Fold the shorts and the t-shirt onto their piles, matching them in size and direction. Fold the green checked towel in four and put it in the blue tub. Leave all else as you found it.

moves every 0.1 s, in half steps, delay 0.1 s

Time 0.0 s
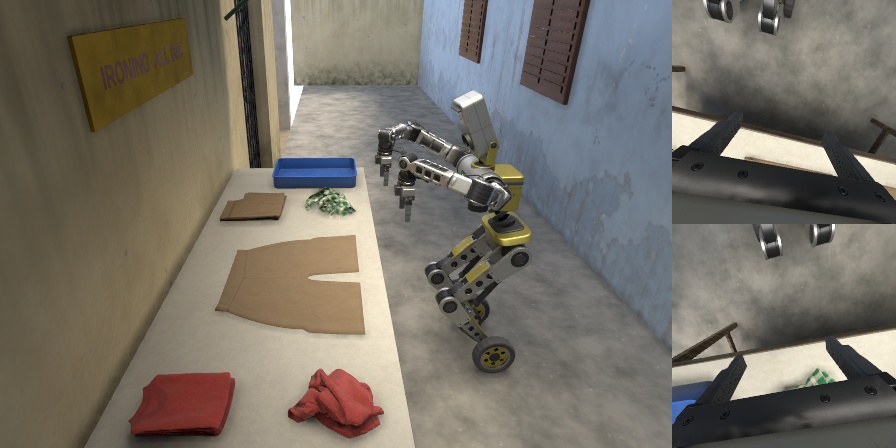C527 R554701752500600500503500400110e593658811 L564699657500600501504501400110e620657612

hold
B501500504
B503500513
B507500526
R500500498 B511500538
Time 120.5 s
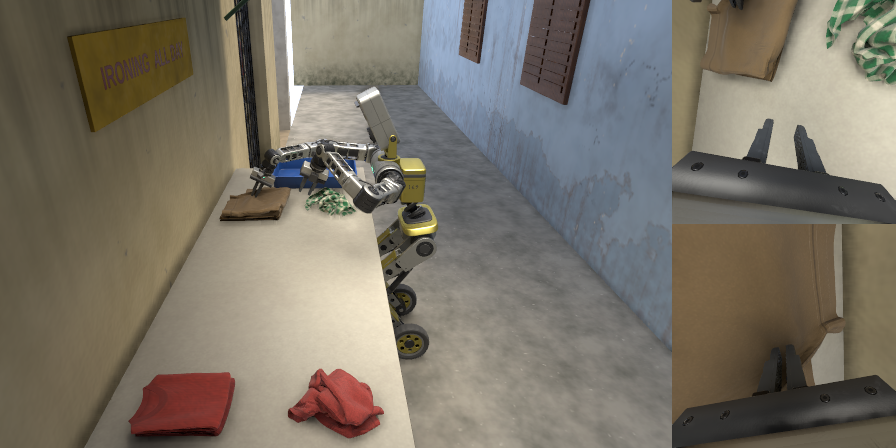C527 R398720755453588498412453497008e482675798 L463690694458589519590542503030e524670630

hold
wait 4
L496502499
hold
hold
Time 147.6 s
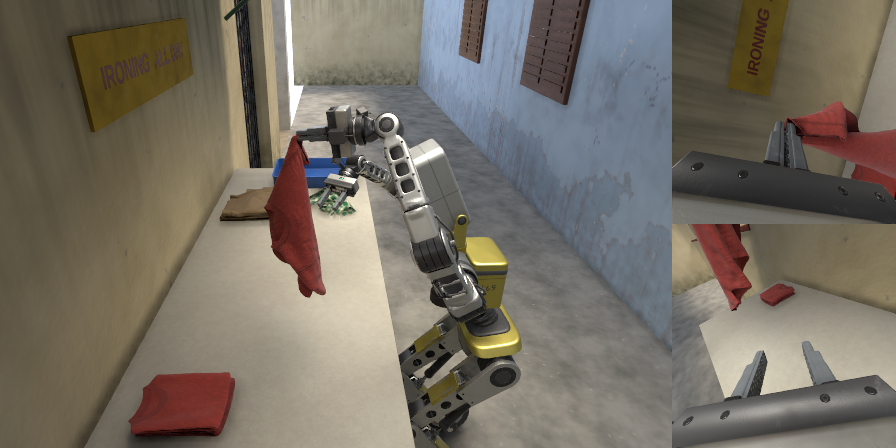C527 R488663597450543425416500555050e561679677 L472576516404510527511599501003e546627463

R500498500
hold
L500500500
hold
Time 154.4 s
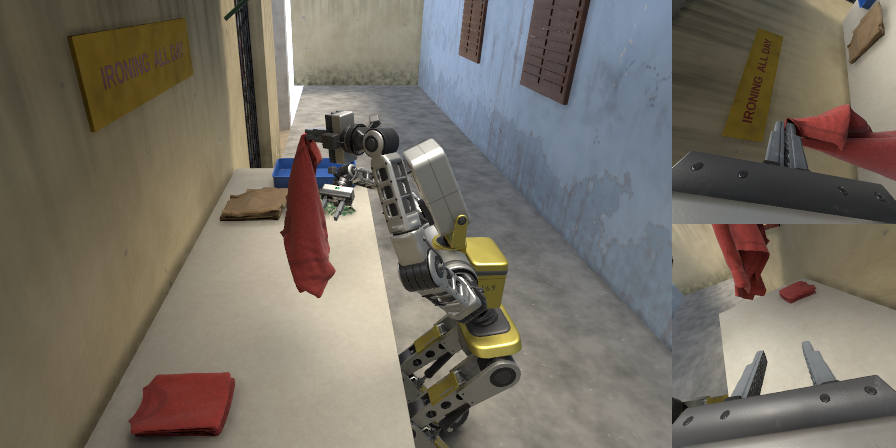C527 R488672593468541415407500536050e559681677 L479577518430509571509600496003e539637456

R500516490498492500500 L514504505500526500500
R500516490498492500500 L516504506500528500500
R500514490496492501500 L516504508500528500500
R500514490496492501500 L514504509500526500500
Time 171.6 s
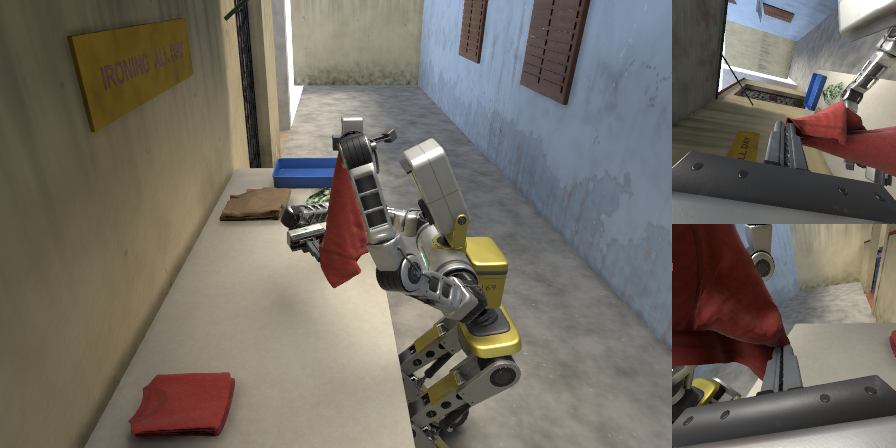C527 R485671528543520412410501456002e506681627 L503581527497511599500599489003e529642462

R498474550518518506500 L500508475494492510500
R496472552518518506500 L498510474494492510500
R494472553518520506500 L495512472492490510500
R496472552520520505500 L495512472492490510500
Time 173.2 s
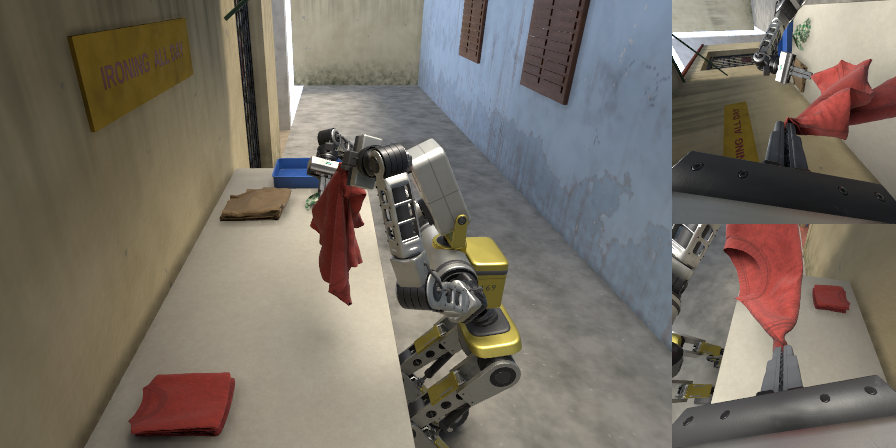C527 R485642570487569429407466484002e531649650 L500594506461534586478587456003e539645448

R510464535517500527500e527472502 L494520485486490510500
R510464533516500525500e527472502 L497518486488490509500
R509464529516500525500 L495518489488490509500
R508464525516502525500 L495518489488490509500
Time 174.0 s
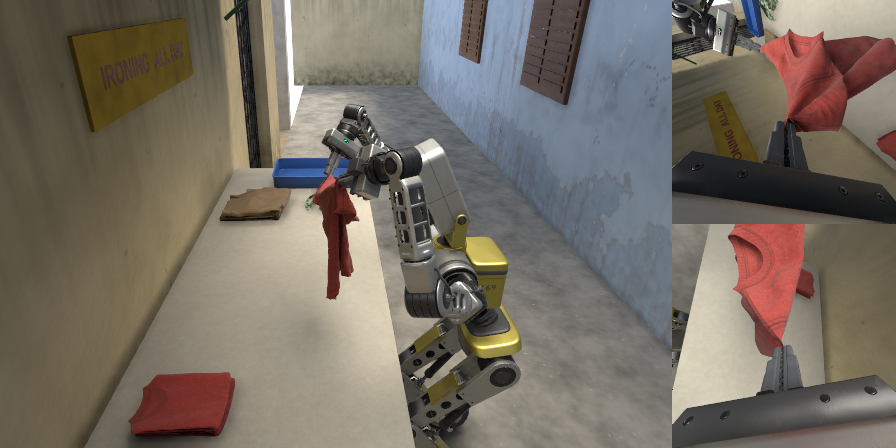C527 R489627582457572445423439481002e541641652 L498602502446544572476574437003e542646444

R507464521504520524500 L496514491487492505500
R507464521504518524500 L497514495487492505500
R507466519503518522500 L497514497487494505500
R506466515503518522500 L497514495487494505500
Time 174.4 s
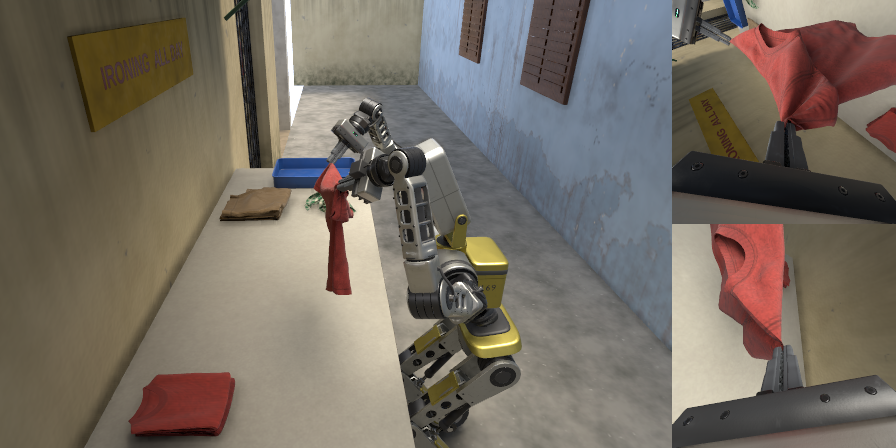C527 R491618587435562456434425491002e548638654 L497605500439549563477565427003e543646443

R507466513503518522500 L497512495487492505500
R507468513503518520500 L497510497489492505500
R507474511504514516500 L498508499490494502500
R504478507503512514500 L498508499492496502500
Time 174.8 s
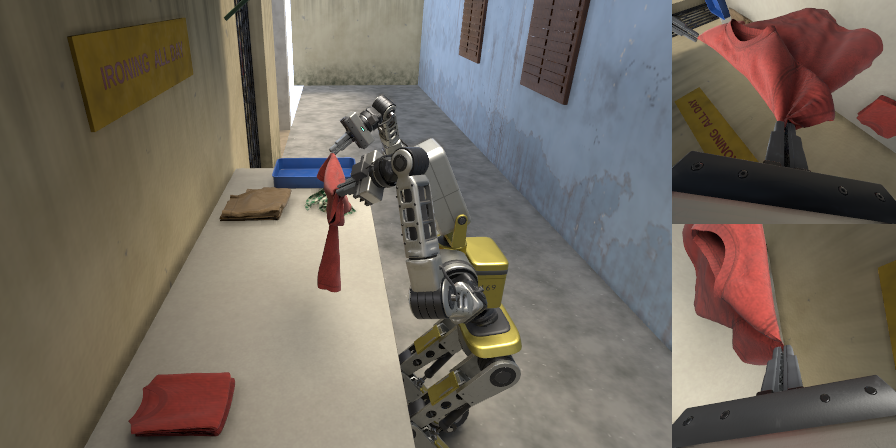C527 R492612590423554466444417496002e551636654 L497608499435552556479558422003e544646443

R503484503502508510500 L498506500494498501500
R502490501500506508500e495500497 L500504500496498501500
R500494502
hold
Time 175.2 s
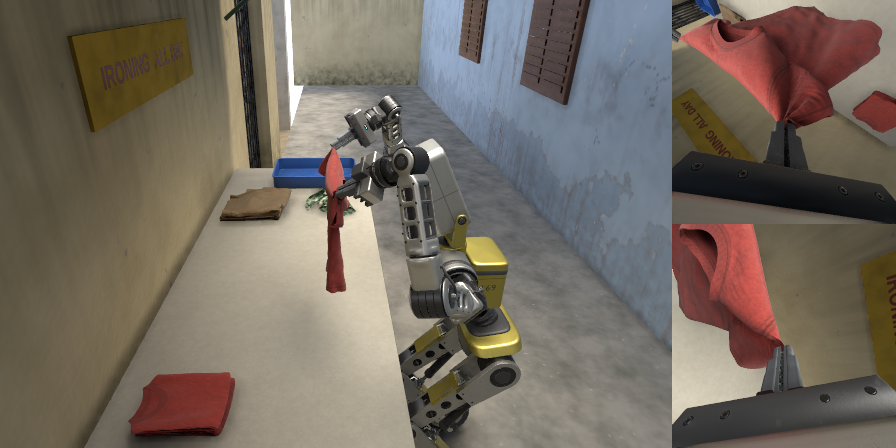C527 R493609591417548471450413498002e552636653 L496609499433553552480555419003e544645443

hold
hold
hold
hold
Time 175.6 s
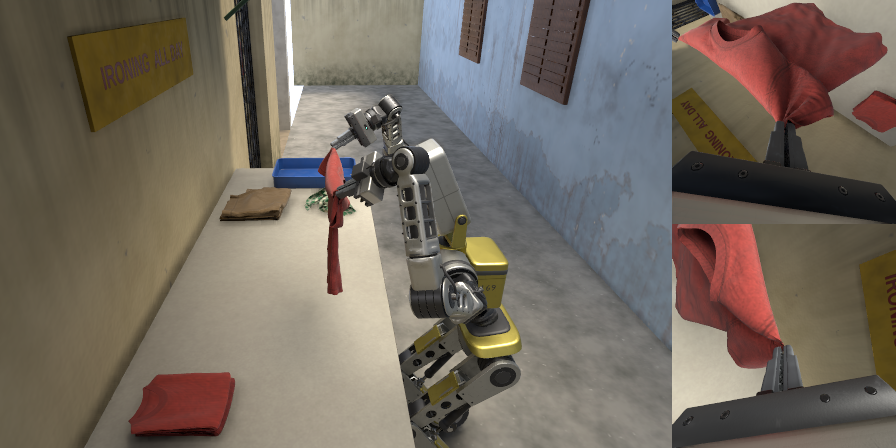C527 R493609591417548471450413499002e552636653 L496609499433553552480555419003e544645443

hold
hold
hold
hold
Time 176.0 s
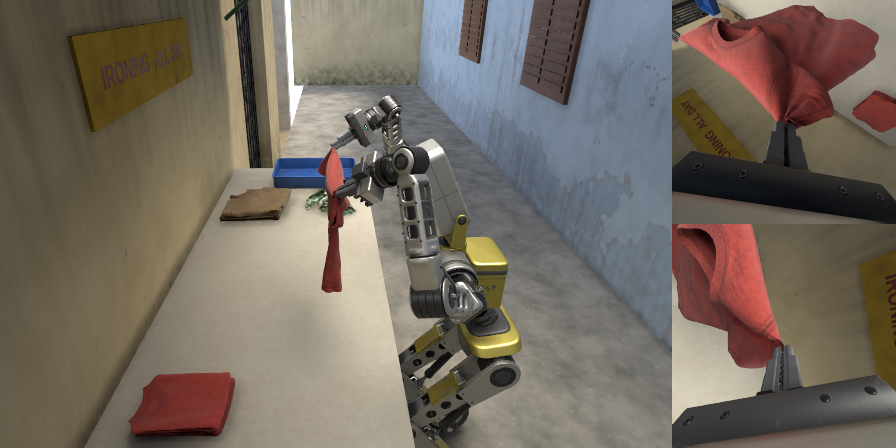C527 R493609591417548471450413498002e552636653 L496609499433553552480555419003e544645443

hold
hold
hold
hold
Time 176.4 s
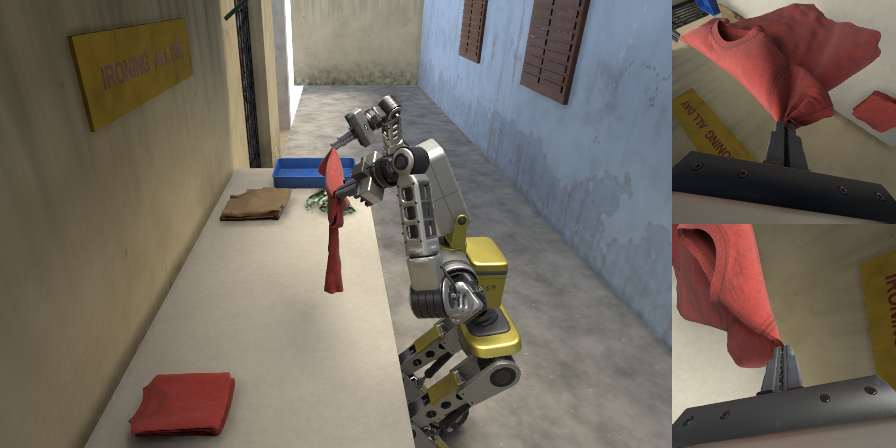C527 R493609591417548471450413498002e552636653 L496609499433553552480555419003e544645443

hold
hold
hold
hold
hold
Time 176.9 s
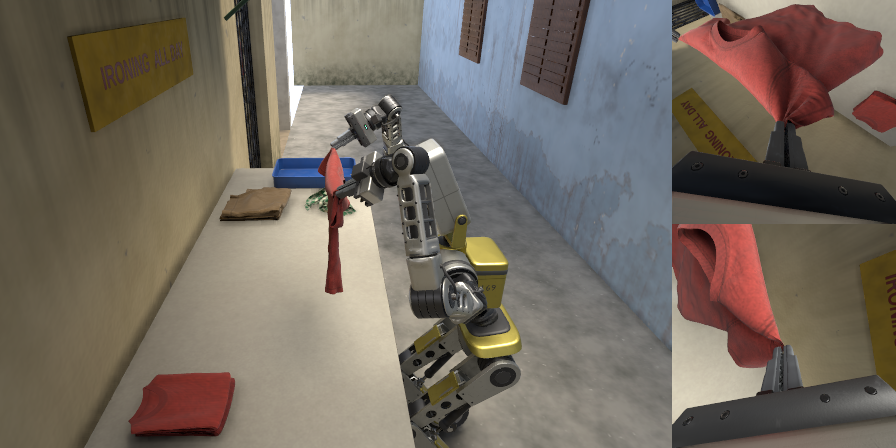C527 R493609591417548471450413498002e552636653 L496609499433553552480555419003e544645443

hold
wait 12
R506502501501500498500 L506502501
R515504501501500496500 L515504501500500498500
R525504500501500494500 L523504501499502494500
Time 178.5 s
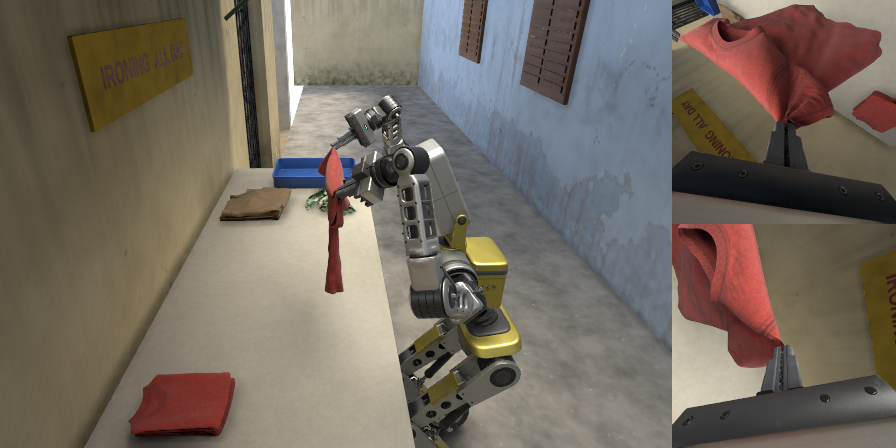C527 R493609591418549471449414498002e552636653 L497609500433553552480555419003e544645443

R531506501500500492500 L529506501498502492500e513496495
R537510501500500490500 L537510501500502490500
R544514502501500487500 L545514499499504488500
R548520503500500484500 L549520500499506488500
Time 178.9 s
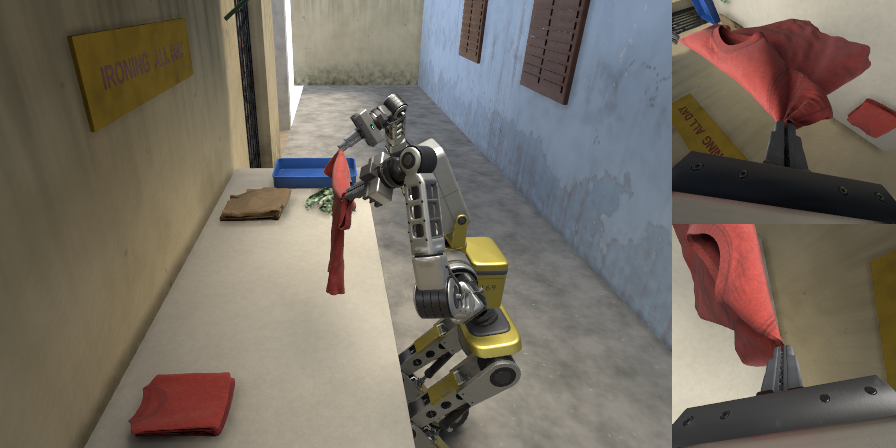C527 R501611591421555471443418498002e554635654 L505611500438558553482556419003e547645442

R552524502500500482500 L550524502499506486500
R550528502502500481500 L550528502500504484500
R548532501502500481500 L548532501500504482500
R543536500501500479500 L543538500497506480500
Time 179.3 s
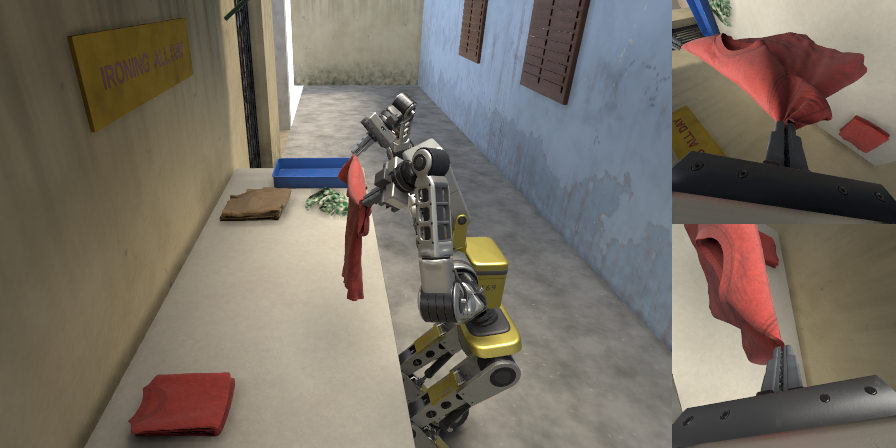C527 R511616591428564472434425498002e556635655 L514616500446563555485557419003e549646440

R539542501501500477500e510506508 L539542501497506480500
R533546502501500479500 L533546502496506483500
R527548502500500482500 L527548502494504485500
R521552501500500484495 L521552501493502487500e510518483
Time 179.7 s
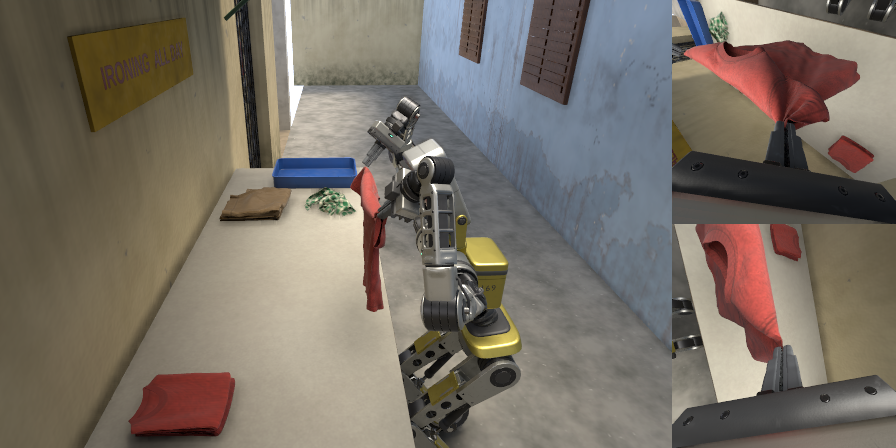C527 R520626592440575472422437497001e557637657 L524626500459572555490557418003e550651436

R516554500501500487500 L518552500491502488500
R515550501501500487500 L514550499491502490500
R511546502500500490500 L508546500494502491500
R506540501500500492500 L506540501494502493500
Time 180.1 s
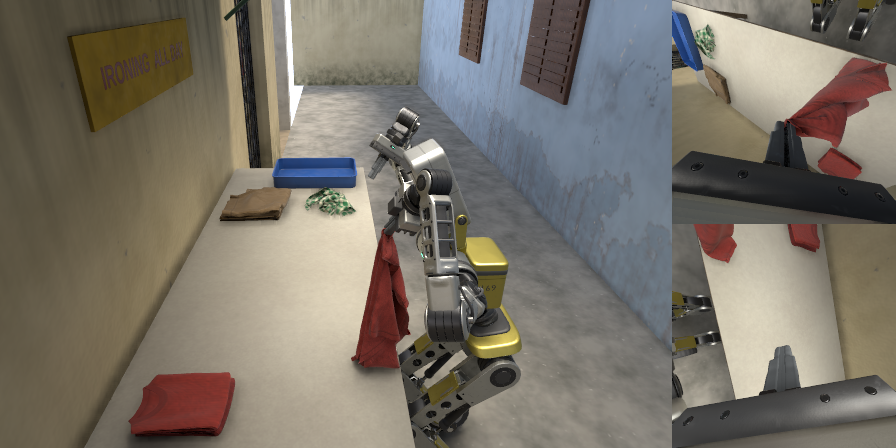C527 R524636592447581472417445497000e557641660 L527637500465578551493553415003e551654434

R504532499500500492500 L504532499495500495500
R500524500 L502524500497500495500
R500518500501500496500 L500516500
L500508500
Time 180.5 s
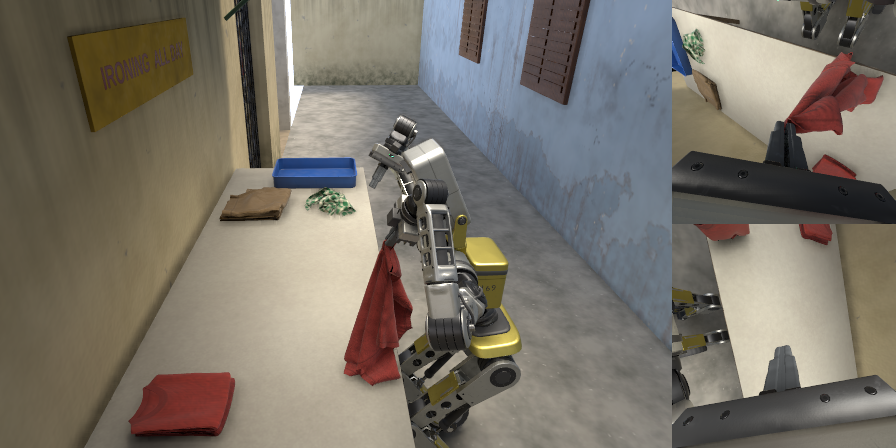C527 R525644592452583473414449497000e556644663 L528644500469582549495550413003e552658431

R500502500
hold
hold
R500500500
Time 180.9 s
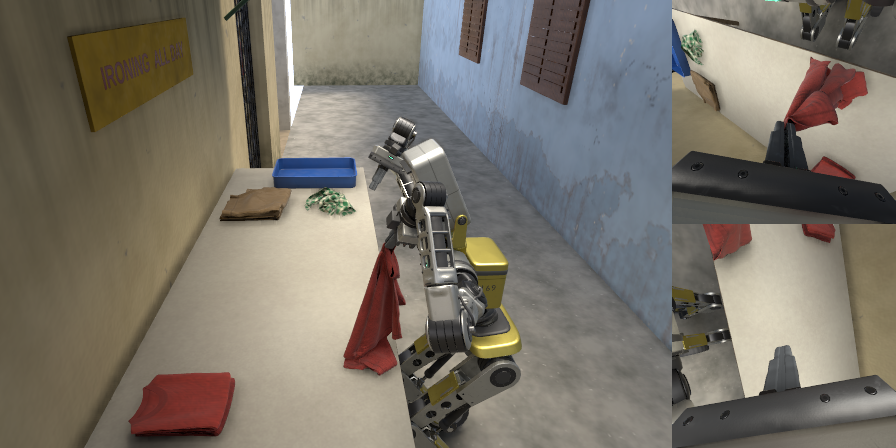C527 R525645592453584473413450497000e556644663 L528645500469582549495550413003e552658431

R498500500 L498500500
R487504499 L488504501498500500500
R475508500e499504502 L475508500497498503500
R461514499e495506503 L461514499496498507500
